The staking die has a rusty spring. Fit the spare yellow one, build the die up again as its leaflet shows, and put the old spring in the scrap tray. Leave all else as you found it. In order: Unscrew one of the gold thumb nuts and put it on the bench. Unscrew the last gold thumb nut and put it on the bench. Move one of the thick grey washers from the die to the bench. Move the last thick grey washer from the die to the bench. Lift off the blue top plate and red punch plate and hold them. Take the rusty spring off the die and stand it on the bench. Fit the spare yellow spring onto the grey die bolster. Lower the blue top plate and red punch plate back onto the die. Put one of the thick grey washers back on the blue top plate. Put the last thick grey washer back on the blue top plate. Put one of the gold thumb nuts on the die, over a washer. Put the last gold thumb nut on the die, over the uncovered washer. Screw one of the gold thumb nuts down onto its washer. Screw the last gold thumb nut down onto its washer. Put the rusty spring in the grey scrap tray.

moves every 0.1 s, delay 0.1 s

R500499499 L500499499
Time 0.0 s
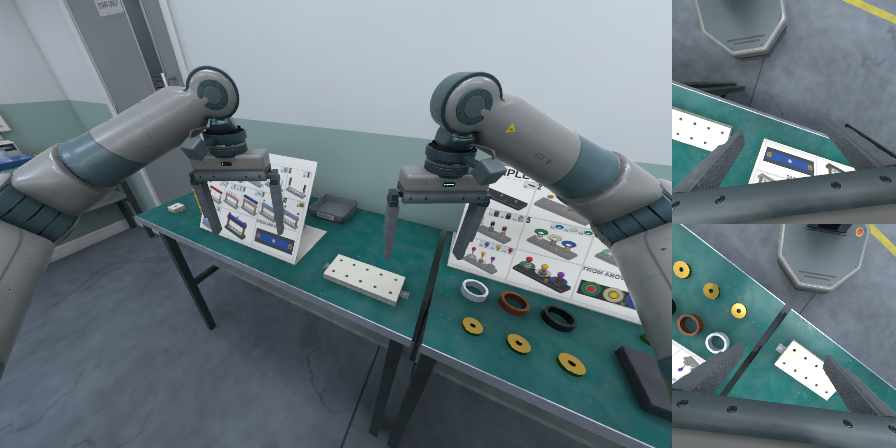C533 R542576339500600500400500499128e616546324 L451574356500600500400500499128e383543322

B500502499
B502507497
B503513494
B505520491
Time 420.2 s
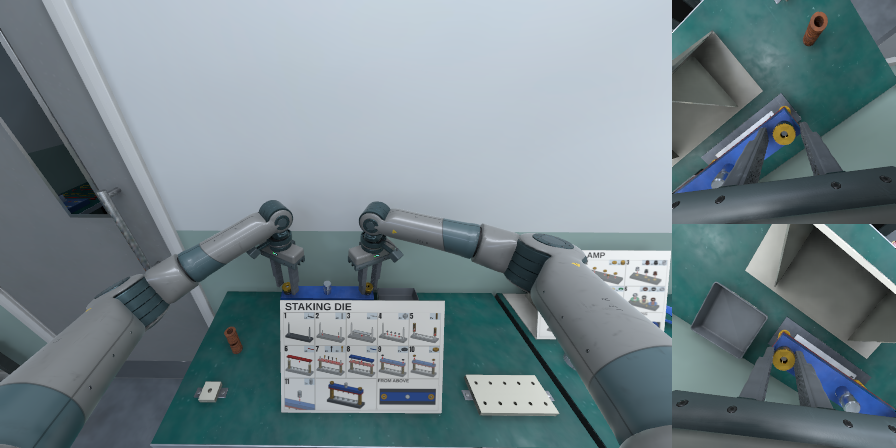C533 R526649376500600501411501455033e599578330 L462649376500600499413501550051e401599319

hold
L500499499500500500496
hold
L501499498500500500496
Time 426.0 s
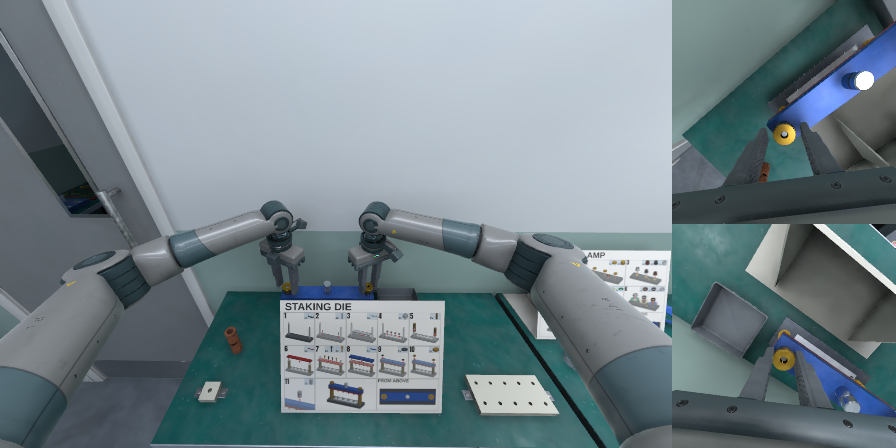C533 R526649376500600501411501455033e599578330 L462649376499600500587501450051e396584322

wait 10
L501499499500496500500
L501499499500485500500
L501499498500473500500
L500499498500465500500
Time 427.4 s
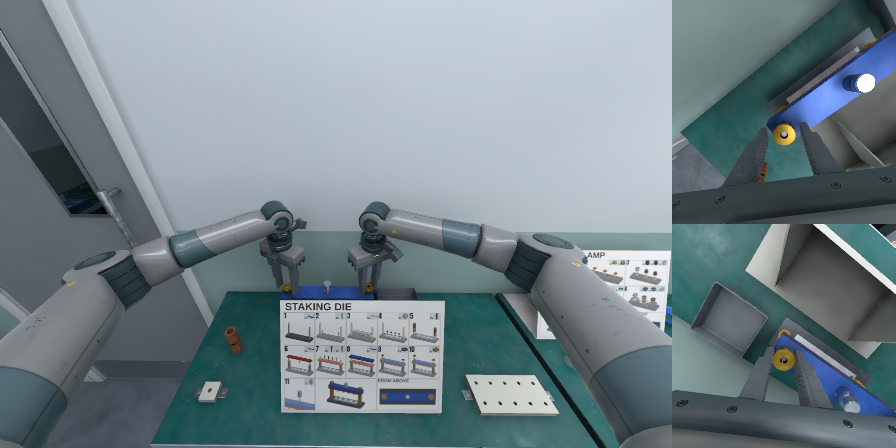C533 R526649376500600501411501455033e599578330 L462649376500600500591500460051e396585322

L500499498500463500500
L500499499500462500500
L500499500500462501500
L500499499500463501500
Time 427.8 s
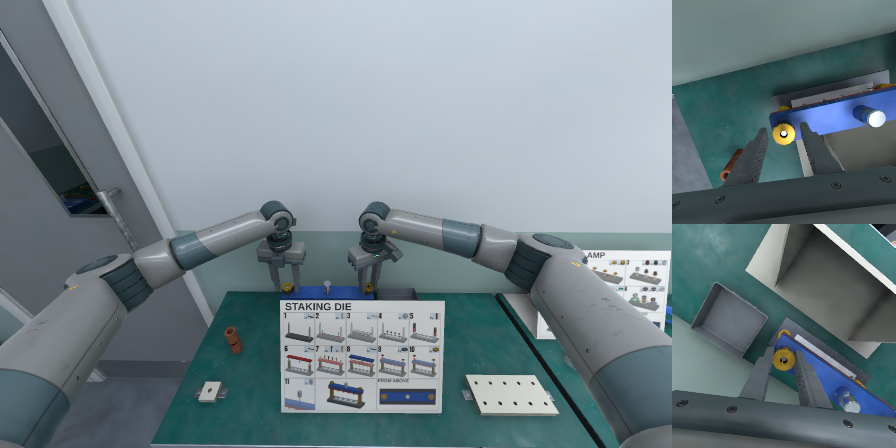C533 R526649376500600501411501455033e599578330 L462649376500600500600500504051e397587322

L500499499500463501500
L500499499501463500500
L501499499501462500500
L501498499500462500500
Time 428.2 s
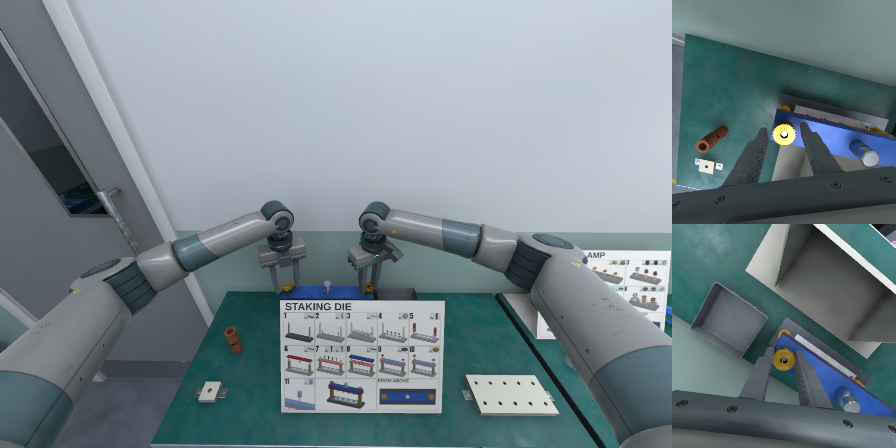C533 R526649376500600501411501455033e599578330 L462649376499600499590501543051e397589321

L501499498500463500500
L500499499500463500500
L500499498500463500500
L500499499500462500500
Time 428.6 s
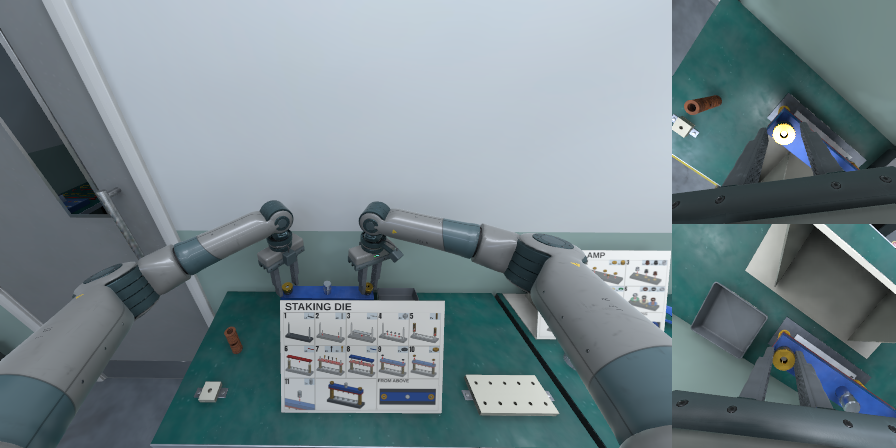C533 R526649376500600501411501455033e599578330 L462649376500600499557501582051e398592321

L501499499500462501500
L501500499500463501500
L501499499500463500500
L500499499500463500500
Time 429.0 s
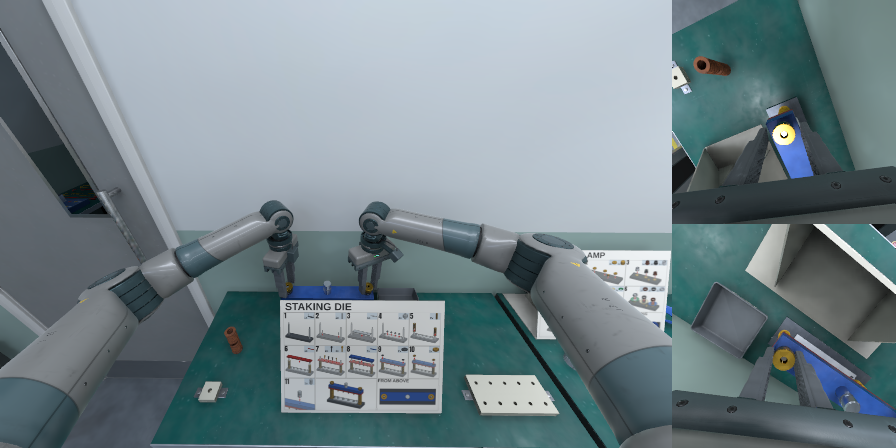C533 R526649376500600501411501455033e599578330 L462649376500600499513501599051e399595320

L501499499500462500500
L501499498500462500500
L501499498500463500500
L500499499500463500500
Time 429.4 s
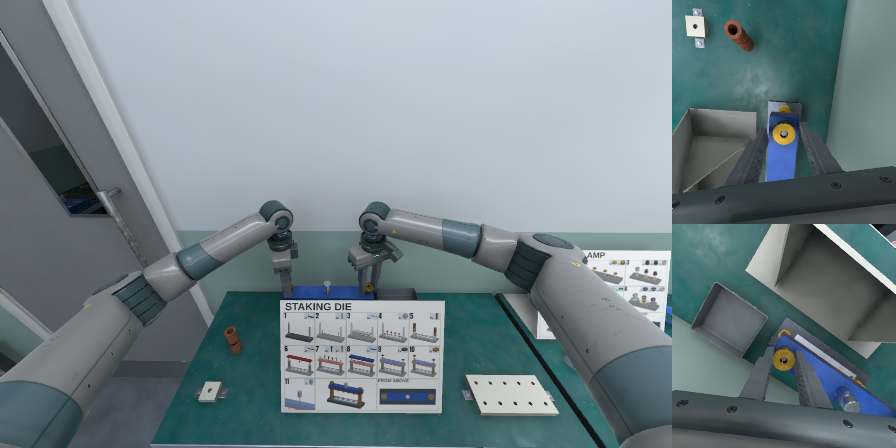C533 R526649376500600501411501455033e599578330 L462649376500600499473501596051e400597320

L500499499500463500500
L500499499500462501500
L500499499500463501500
L501499499500467500500
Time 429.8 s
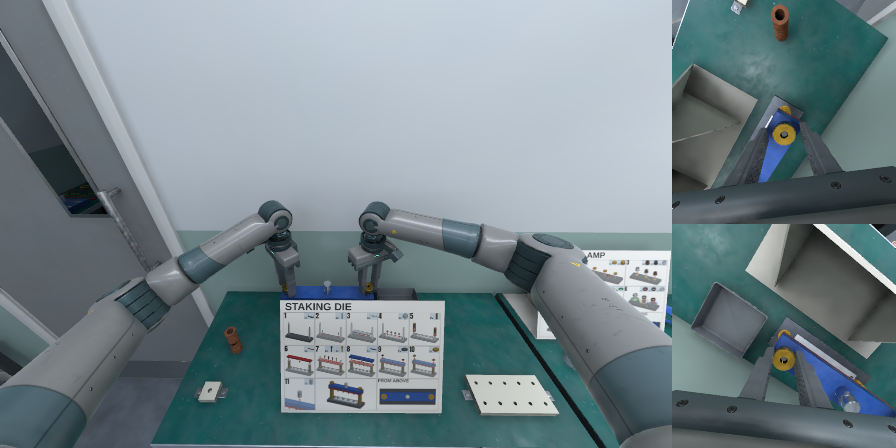C533 R526649376500600501411501455033e599578330 L462649376500600499428501570051e402601319

L501500498500478500500
L500499499
hold
hold
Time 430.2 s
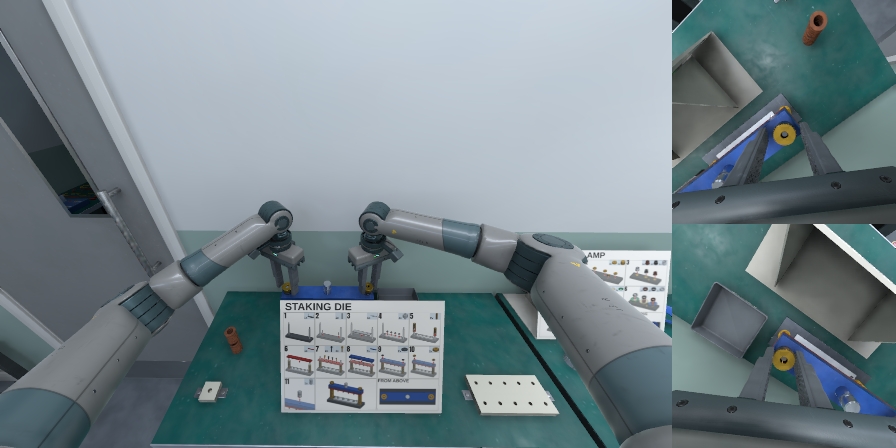C533 R526649376500600501411501455033e599578330 L462649376501600499413501550051e403603318

hold
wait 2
L501499499500500500496
hold
L500499499500500500496
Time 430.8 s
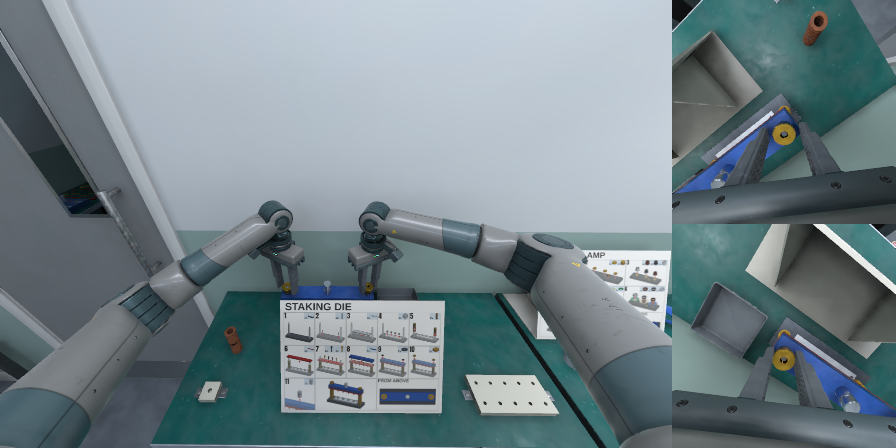C533 R526649376500600501411501455033e599578330 L462649376501600499413501550047e403603318

L500499499500500500496
L500499499500500500496
L500499498500500500496
L501499498500500500496
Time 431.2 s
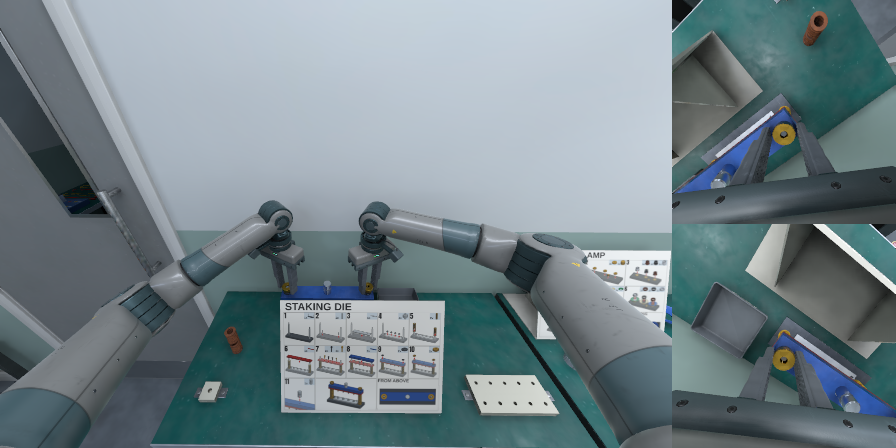C533 R526649376500600501411501455033e599578330 L462649376501600499413501550039e403603318

L500499499500500500496
L500499499500500500496
L500499499500500500496
hold
